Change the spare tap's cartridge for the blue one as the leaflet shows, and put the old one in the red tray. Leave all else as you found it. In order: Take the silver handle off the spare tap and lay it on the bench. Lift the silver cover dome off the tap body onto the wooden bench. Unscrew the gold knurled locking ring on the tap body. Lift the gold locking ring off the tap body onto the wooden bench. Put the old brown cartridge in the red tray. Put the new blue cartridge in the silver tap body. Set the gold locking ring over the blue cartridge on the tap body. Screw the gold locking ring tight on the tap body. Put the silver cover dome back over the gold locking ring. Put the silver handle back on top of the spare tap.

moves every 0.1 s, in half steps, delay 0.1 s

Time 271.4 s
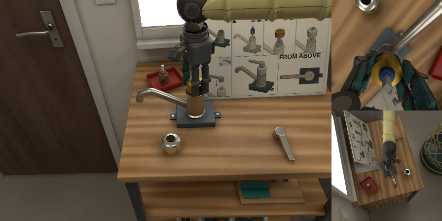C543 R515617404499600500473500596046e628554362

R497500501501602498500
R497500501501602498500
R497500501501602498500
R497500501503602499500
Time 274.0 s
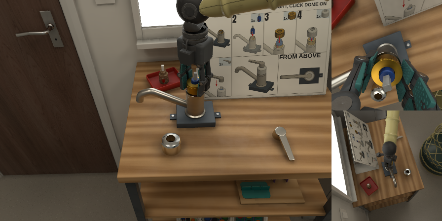C543 R515617404499600500578501438046e620532352

hold
hold
hold
hold
R498466499
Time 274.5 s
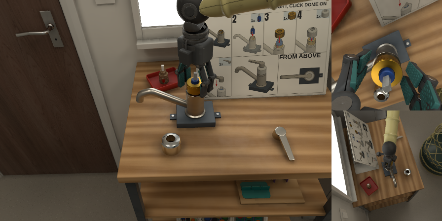C543 R515617404499600500574501433067e620532352

R494438494502496501512
R481444471507476504500
R464472448510452506500
R459504442518430509500
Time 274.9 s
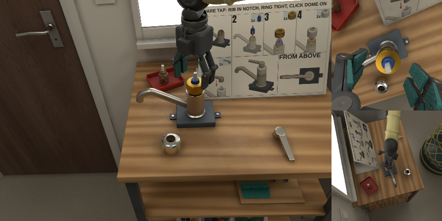C543 R513608401497600502579503439080e621528349

R459528445522416510500
R461536446526410507500
R460538448530410505500
R461540446535412501500
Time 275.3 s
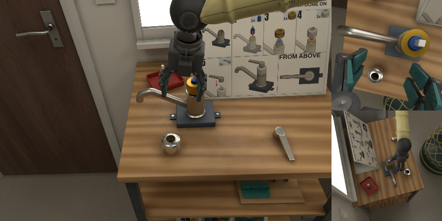C543 R504612389487598514599514497079e624529350

R461540446536416499500
R466552452531428496500
R475562465524446496500
R486556481516472498500
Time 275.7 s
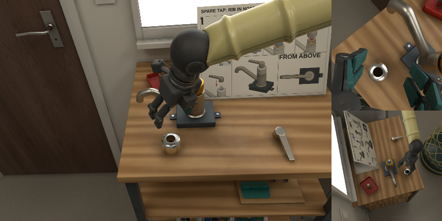C543 R496622378474593528581505559079e624531351

R495540492504492500500
R498520496
R500506500
R500500500500500500500
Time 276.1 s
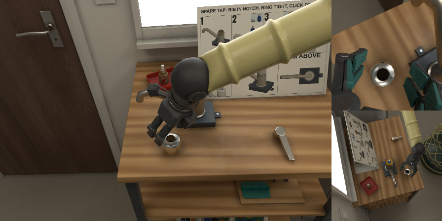C543 R494631375471591530573500569079e621534353

hold
R500502500
R500520500
R498540499
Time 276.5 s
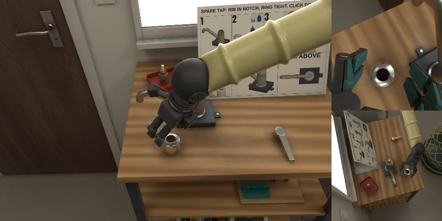C543 R494632375471591530572500569079e621534353

R498550499
R498546499
R499534497
R499522497
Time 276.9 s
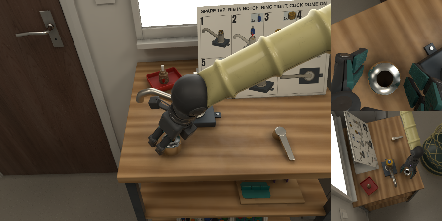C543 R493642375472591530573500569079e618538355

R498512499
R500504500
hold
R500498500500500500460
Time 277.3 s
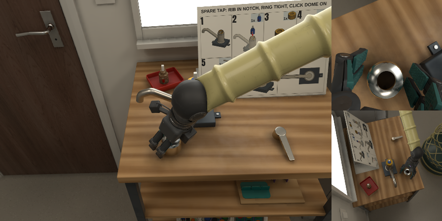C543 R493644375471591530573500569079e617539356

R500500500500500500460
R500500500500500500460
R500500500500500500460
R498500499500500500490
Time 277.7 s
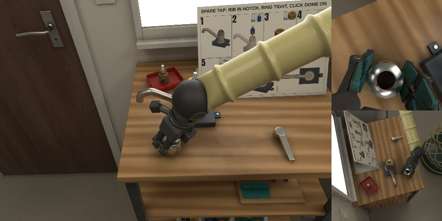C543 R493644375471591530573500569055e618539356

R498500499500500500490
R500500500500500500490
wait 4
R502472501
R504442505
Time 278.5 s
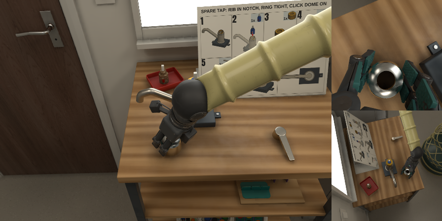C543 R493644375472591530573500569055e618539356

R512420518500502500500
R520412532500506500500
R525412542500508500500
R529416547501508498500e541484488
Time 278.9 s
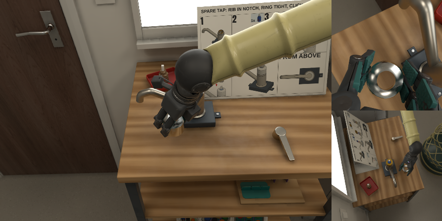C543 R497626380472591531574500567055e624533353

R531418548501508498500e538486489
R531416548500508500500
R531416548500510500500
R531418548500510500500
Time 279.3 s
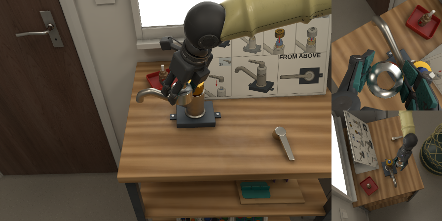C543 R504607391474591532579500562055e633529350

R531418548500508500500
R532430549501508498500
R529480547501508498500
R523536538500506500500
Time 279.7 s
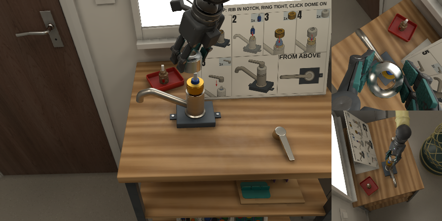C543 R511591402476591534582500557055e638526347

R514566523500504500500
R505564508
R499550497
R499532497
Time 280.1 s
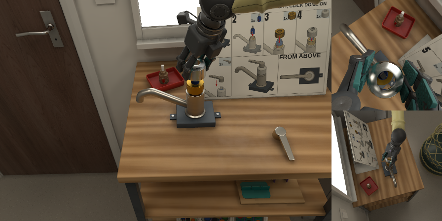C543 R514604406477591534584500555055e639530349

R500516500
hold
hold
hold
hold
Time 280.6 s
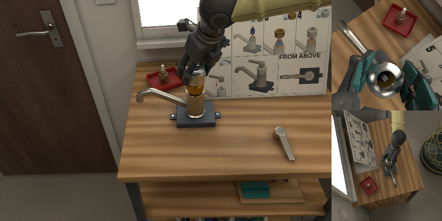C543 R514607406477591535584500555055e639532350

hold
R500504500
R498508499
R498510499
R501510498
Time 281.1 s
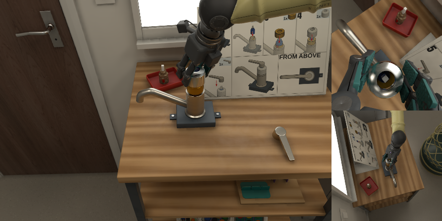C543 R514609406477591534584500555055e639532351

R501510498
R500510500
R500510500
R498510499
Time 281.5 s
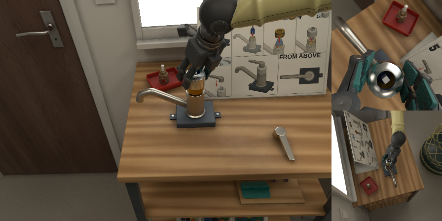C543 R514611406477591534584500555055e638533351

R498508499
R500508500
R500510500
R498510499
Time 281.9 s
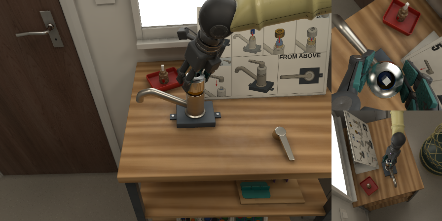C543 R514613406477591534584500555055e638533352

R498508499
R500508500
R500510500
R500510500
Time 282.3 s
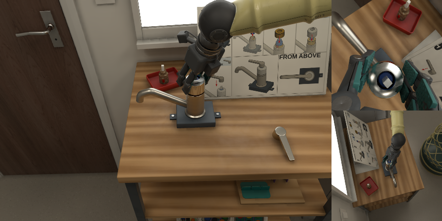C543 R514616406477591534584500555055e638534352

R500510500
R500510500
hold
R500510500
hold
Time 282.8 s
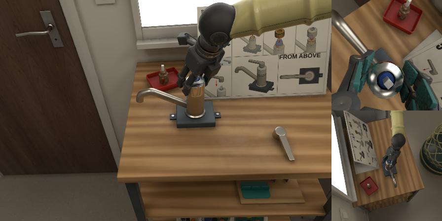C543 R514617406477591535584500555055e638535352

hold
R500504500
R500500500
R500498500
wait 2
R500498500500500500520
R500500500
hold
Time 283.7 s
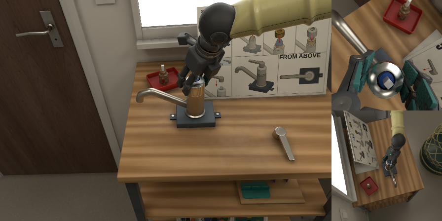C543 R514617406477591535584500555058e638535352

hold
hold
hold
R500470500
R501440498500500500482
